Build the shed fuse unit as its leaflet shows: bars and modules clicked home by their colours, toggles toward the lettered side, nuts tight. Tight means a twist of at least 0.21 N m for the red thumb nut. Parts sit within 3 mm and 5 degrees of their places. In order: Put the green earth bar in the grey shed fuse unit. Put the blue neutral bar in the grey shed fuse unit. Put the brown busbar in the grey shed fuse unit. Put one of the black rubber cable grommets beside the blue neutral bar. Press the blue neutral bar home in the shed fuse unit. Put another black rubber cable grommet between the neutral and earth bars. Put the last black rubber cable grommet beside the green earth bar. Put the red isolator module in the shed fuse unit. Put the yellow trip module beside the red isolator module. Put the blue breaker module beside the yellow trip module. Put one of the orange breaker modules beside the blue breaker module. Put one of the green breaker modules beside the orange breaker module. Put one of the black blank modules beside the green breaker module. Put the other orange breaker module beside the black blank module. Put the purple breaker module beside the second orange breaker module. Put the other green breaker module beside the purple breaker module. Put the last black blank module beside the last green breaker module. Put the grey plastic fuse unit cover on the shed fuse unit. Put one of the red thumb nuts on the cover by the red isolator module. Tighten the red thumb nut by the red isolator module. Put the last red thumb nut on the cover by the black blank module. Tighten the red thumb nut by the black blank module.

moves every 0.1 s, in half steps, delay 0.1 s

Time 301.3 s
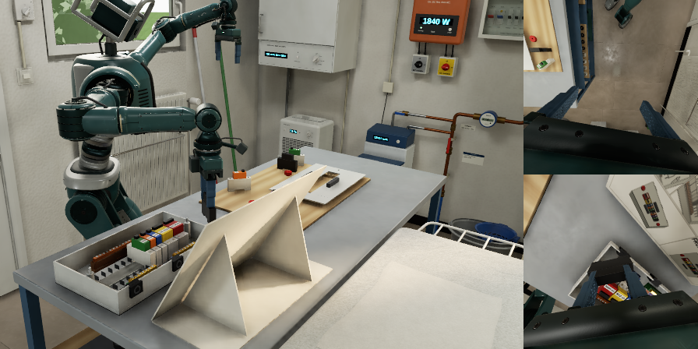C520 R466624533501600501541501409044e389571527 L468563763498600499430499572110e400535780

R415500438501462502500
R412498437501460502500
R413498439500460500500e425498518
R413500441500462500500e429502521
R421502444500464500500e441500520
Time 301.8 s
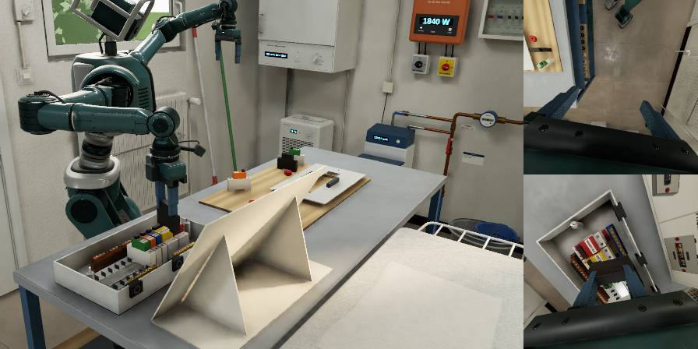C520 R443624517500600502570501428044e368569531 L468563763498600499430499571110e400535780

R432502451501468502500e453498518
R452510465499478503500
R470522477498486501500
R485538489
R494548496
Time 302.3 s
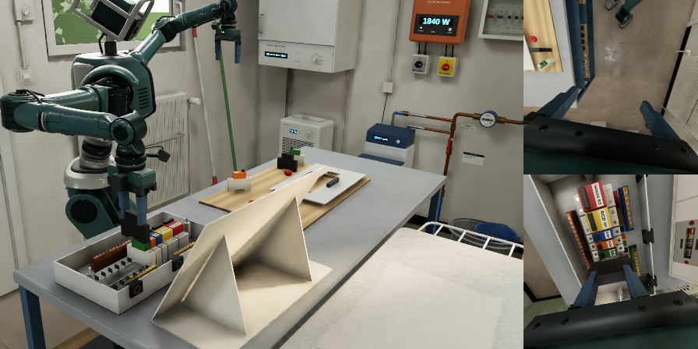C520 R429627507499600502583501445044e361569534 L468563763498600499430499571110e400535780

R500550500
R501544502e503512497
R501534502 Le500500500
R503522501e504506499
R501514502
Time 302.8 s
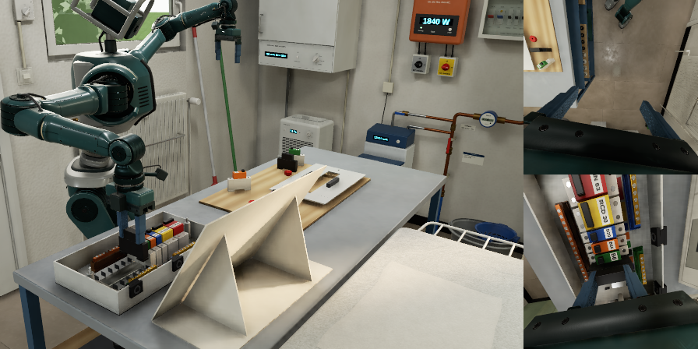C520 R429639507500600501583501445044e361572533 L468564763498600499430499571110e400535780

R503506501
R501508502
R501506502
R501504502
R501504502
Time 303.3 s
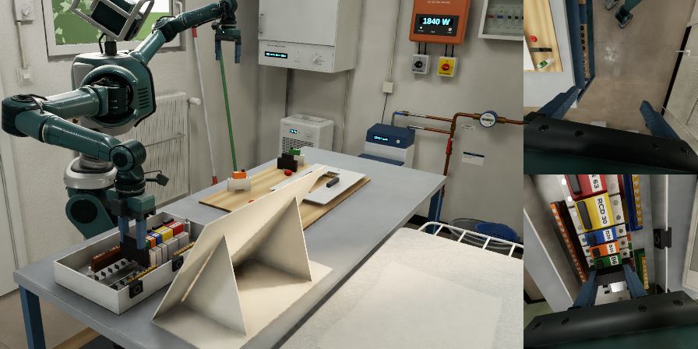C520 R429640507499600501583501445044e362571533 L468563763498600499430499572110e400535780

hold
R500502500
hold
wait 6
R500502500
hold
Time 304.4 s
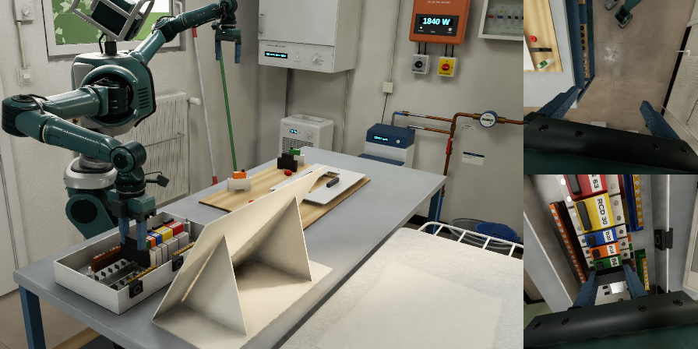C520 R429641507500600501583501445044e362571533 L468563763498600499430499571110e400535780

R499504498
R501506497
R500506500
R500506500
hold
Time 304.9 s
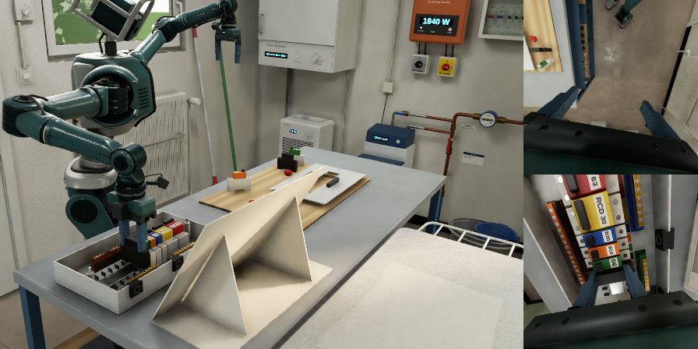C520 R429642507499600501583501445044e362571533 L468563763498600499430499571110e400535780

R500504500
hold
hold
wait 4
R500502500
R500504500
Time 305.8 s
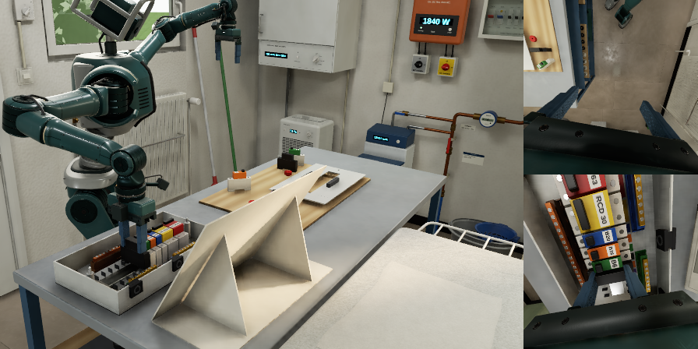C520 R429643507500600501583501445044e362572533 L468563763498600499430499571110e400535780

R500506500
R500506500
R500508500
R500510500
R500510500
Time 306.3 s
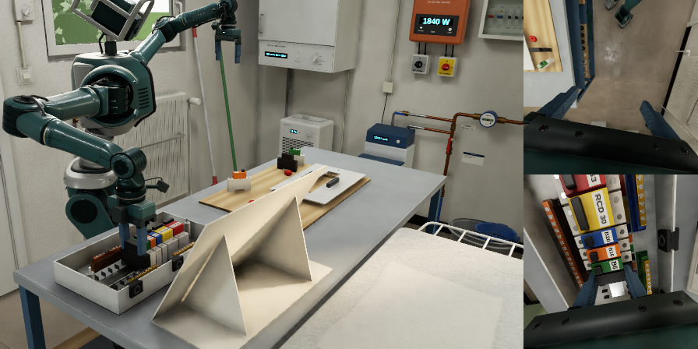C520 R429645507500600501583501445044e363572533 L468563763498600499430499572110e400535780

R500510500
R500512500
R500514500
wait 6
R500510500
R500506500
R500502500
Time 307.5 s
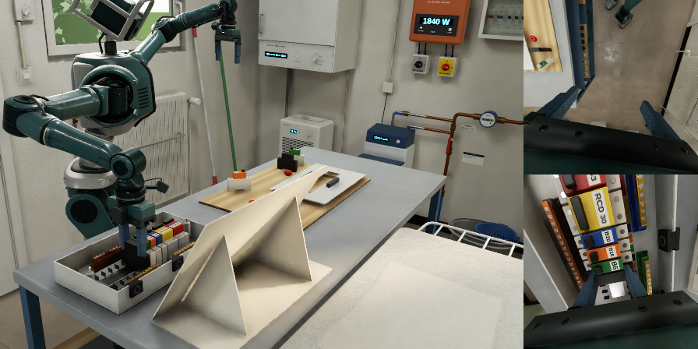C520 R429645507500600502583501445044e363572533 L468563763498600499430499571110e400535780

R500500500
R502498499
hold
hold
R500496500
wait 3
R502496499500500500514
R502496499500500500512
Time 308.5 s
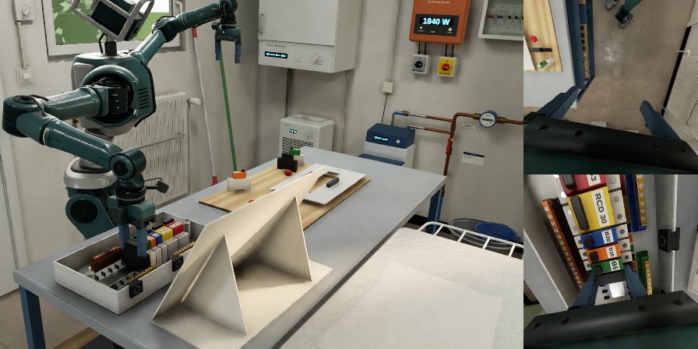C520 R429645507500600502583501445044e363571533 L468563763498600499430499571110e400535780

R501498502
hold
hold
hold
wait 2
R500492500
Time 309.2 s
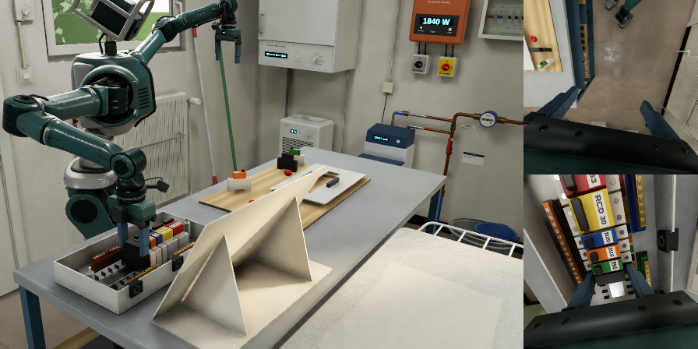C520 R429645507500600502583501445056e363571533 L468563763498600499430499571110e400535780

R500482500e496504501
R500466500e494504502
R501456502
R504458509500504500500
R508470521501510502500
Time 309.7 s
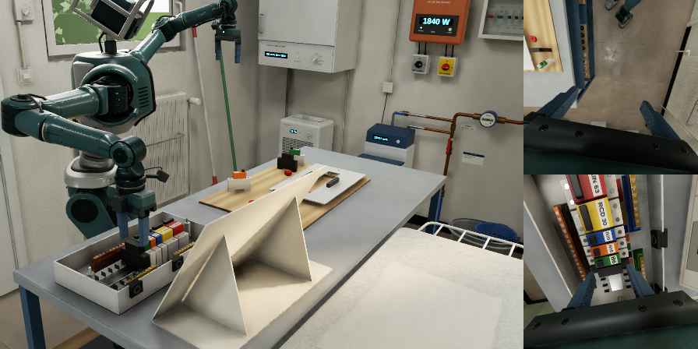C520 R430636508500600501583501444056e361571533 L468563763498600499430499572110e400535780

R517482539501520502500
R523494555500528500500
R528498569500534500500
R531500576500536500505e517504494
R534500579500538500500e524508491
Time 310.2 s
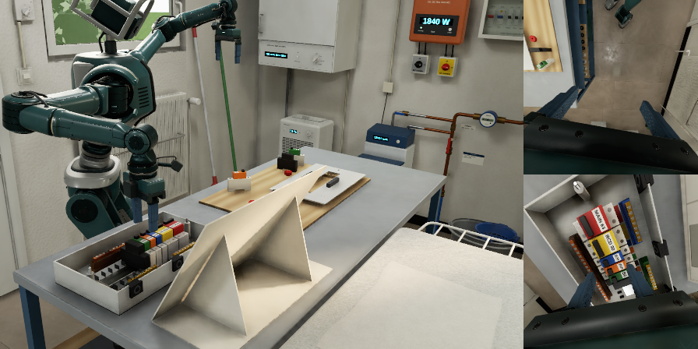C520 R436634523500600501566501425056e364570532 L468563763498600499430499571110e400535780

R534500579500538500500e528506489
R534500579502538499497e532502488
R532502580502538499500e538502488
R533500577500540500500e542504486
R533500577500540500500
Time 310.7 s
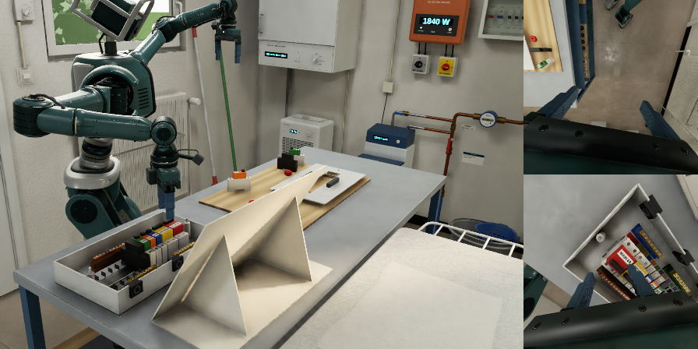C520 R445634544500600501537501407058e373571529 L468563763498600499430499571110e400535780

R533498577500538500500
R533498577500538500500
R534500579500540500505
R534500579502540499500
R534500579502540499497
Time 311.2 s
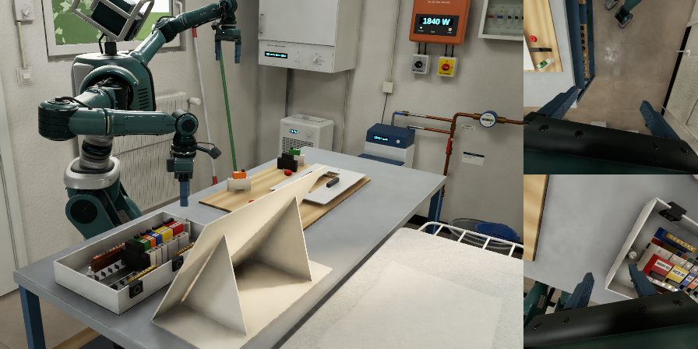C520 R454634564501600501503501400063e390572527 L468563763498600499430499571110e400535780

R534500579500540500500
R534500579500538500500
R534500579500538500500
R533500575500538500500
R533500577500540500500
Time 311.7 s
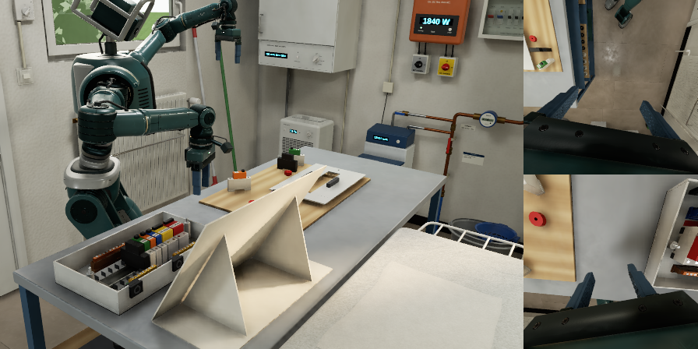C520 R463634585501600500469500405059e413574529 L468563763498600499430499571110e400535780

R534500579502540499505e589502531
R534502579502540499503e586498536
R534502579499538498500
R534502579500538500500
R533500577500538500500
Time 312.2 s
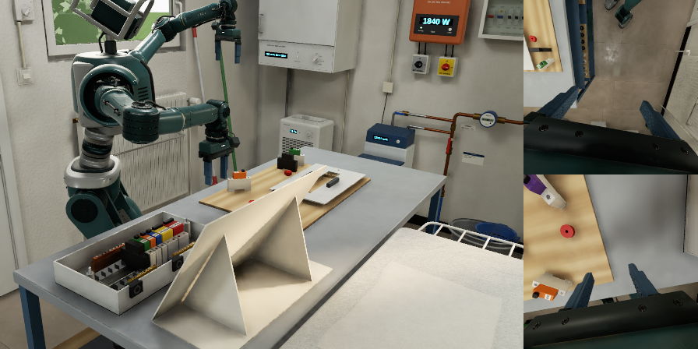C520 R473634606501600500438501422062e435575539 L468563763498600499430499571110e400535780

R532498578500540500500
R532498578500540500500e569500557
R532500578502538499500
R534502579499538498500
R534504579500538500505
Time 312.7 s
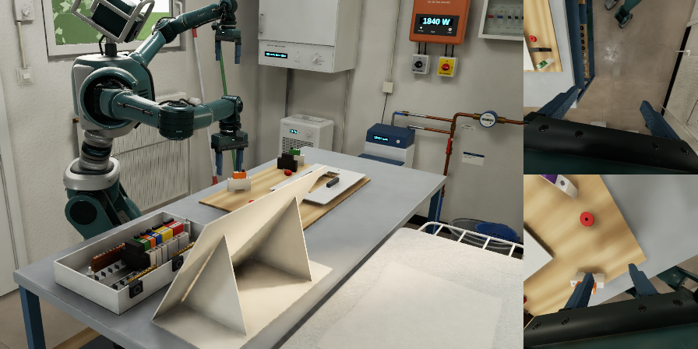C520 R482634626501600499415500448062e453576555 L468563763498600499430499572110e400536780

R529512572500534500500
R525514559502530499497
R517510540501522497500
R512504525501514497500
R504500511
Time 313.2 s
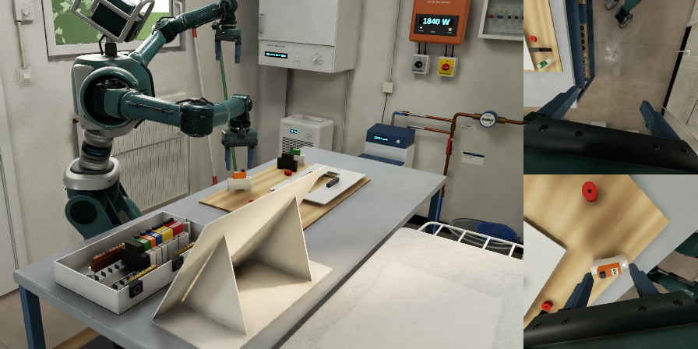C520 R488636639501600499405501470064e462578568 L468563763498600499430499572110e400536780

hold
hold
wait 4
R501504502500500500497
R501510502500498500496
R501520502
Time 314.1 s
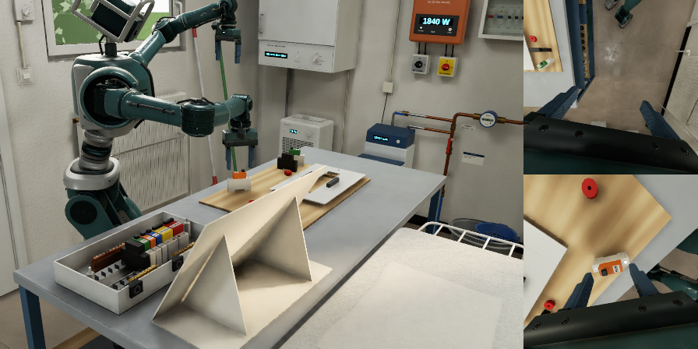C520 R488637640502600499405501470060e462578568 L468563763498600499430499571110e400536780

R499528503
R499532503
R500530500
R499522498
R499514498
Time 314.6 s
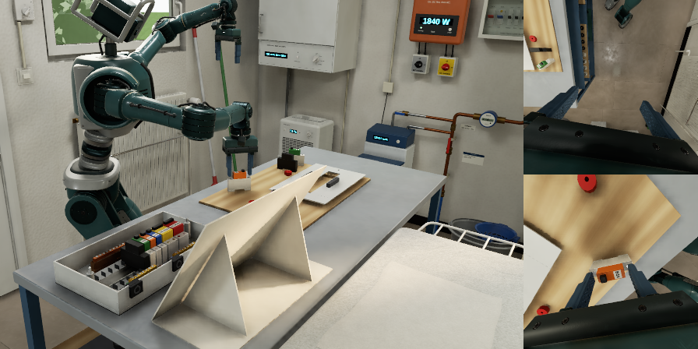C520 R488644640501600499405501469060e462581569 L468563763498600499430499571110e400536780

R500506500
hold
R500500500500500500472
hold
hold
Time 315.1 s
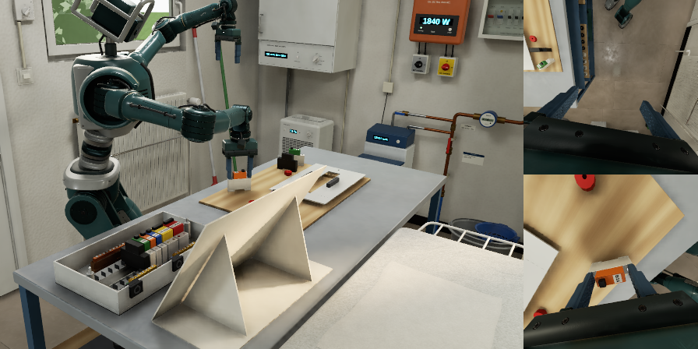C520 R488645640501600499405501469050e462582569 L468563763498600499430499572110e400536780

hold
hold
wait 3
R500492500
R500482500
R503462501
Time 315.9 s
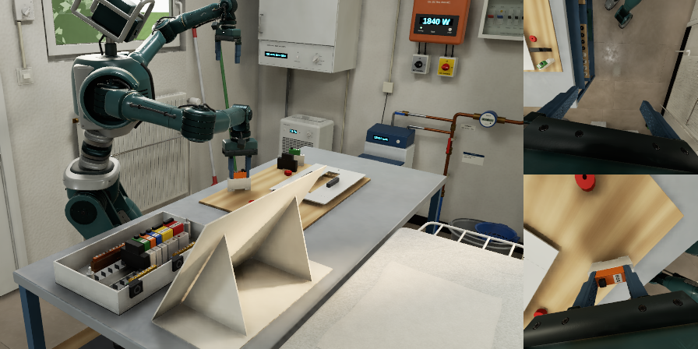C520 R488643640501600499405501469044e462581569 L468563763498600499430499572110e400536780

R503446501
R500432500
R499426496
R494438485498494501500
R488454473499486503500
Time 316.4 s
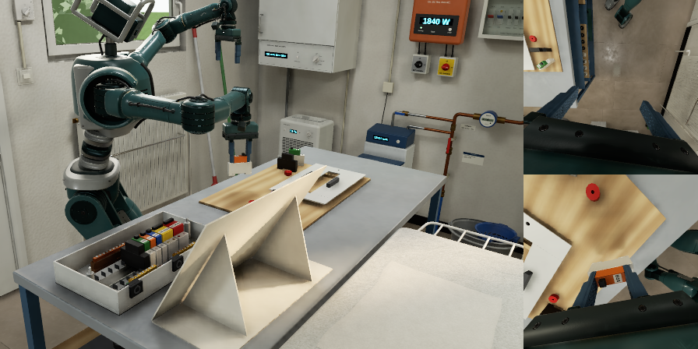C520 R488627639502600499405501468044e461574567 L468563763498600499430499571110e400536780

R480474454501478502500
R475486439500472500500
R468496427500466500500
R464498422500462500500
R463500420500462500500
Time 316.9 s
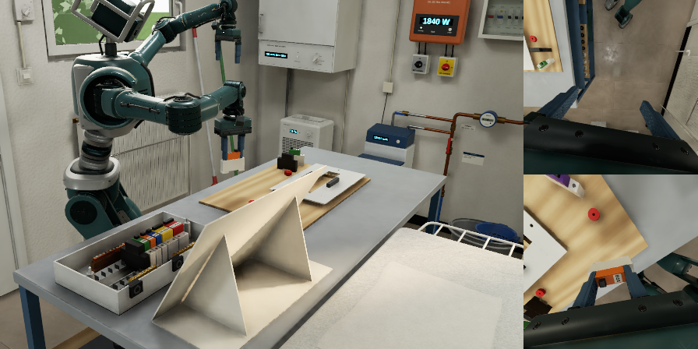C520 R480624623502600500417501444044e451573552 L468563763498600499430499572110e400536780

R466498421500462500500
R465500419498462501500
R465500419498462501500
R465500419500462500500
R465498419501462502500
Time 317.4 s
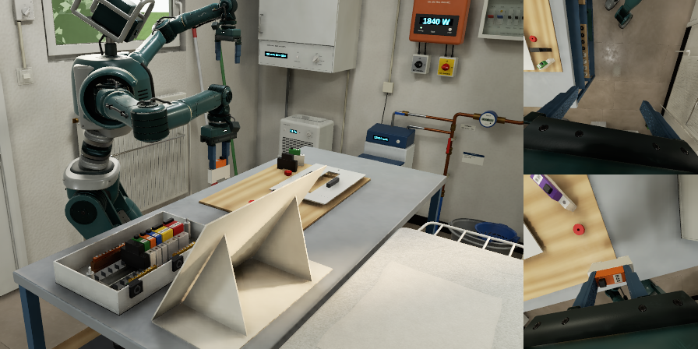C520 R471624602502600500441501419044e431574537 L468563763498600499430499571110e400536780

R465500419500462500500
R465500419498462501500
R465500419498462501500
R465500419500462500500
R465500419500462500500
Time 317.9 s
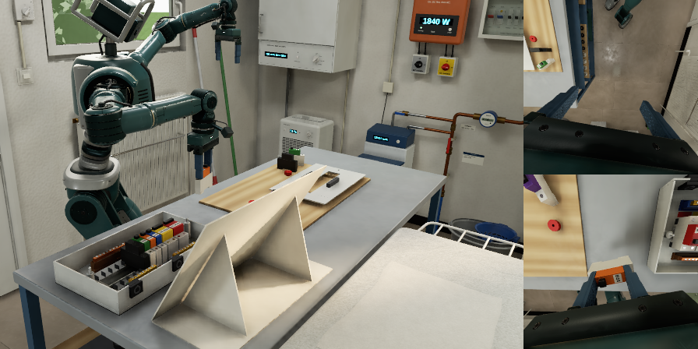C520 R461624581501600501472501404044e407574528 L468563763498600499430499571110e400536780

R465498419500460500500e410504489
R467498418500460500500e415508496
R465500419500462500500e419508501
R465498419498462501500e423504506
R464498422498462501500
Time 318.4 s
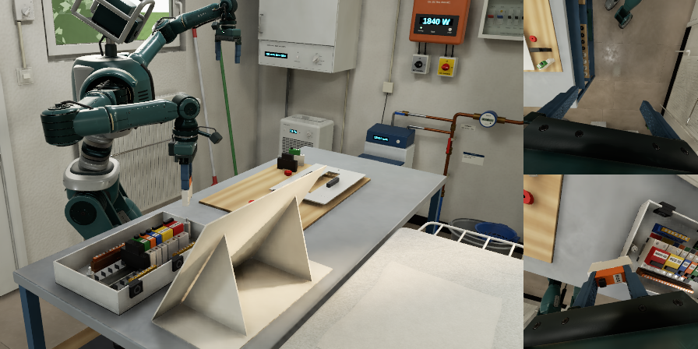C520 R452624560501600501506501400044e384575527 L468563763498600499430499572110e400536779

R465498419500460500500
R465500419500460500500
R465500419500462500500e445506514 Le501500502
R463500420498462501500e450508515
R466500421498462501500e460504513
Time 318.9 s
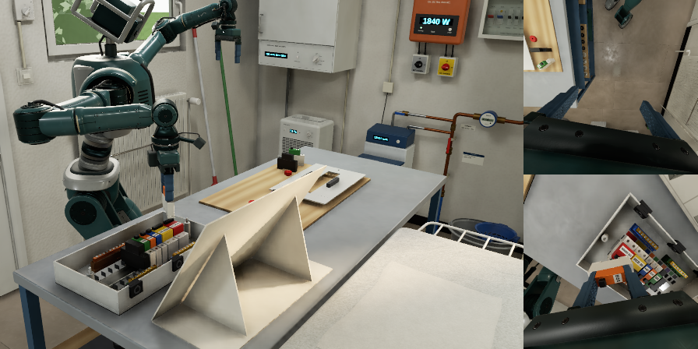C520 R442623538501600502540501408044e369576531 L468563763498600499430499572110e400536780

R466500421500462500500e466500513
R468498420500462500500e470500511
R467498418500460500500e478498508
R465500419498460501500e482502509
R467500423498462501500
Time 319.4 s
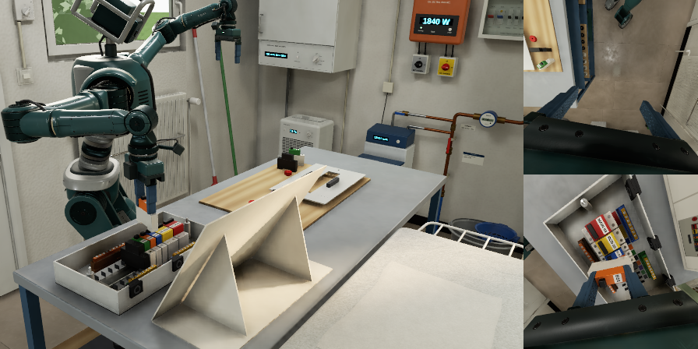C520 R433623517500600502569502428044e361576533 L468563763498600499430499572110e400537780

R469502430500466500500
R474506442500472500500
R482514458498480501500
R490524474498488501500
R496538489500494500500e500512500 Le498500501
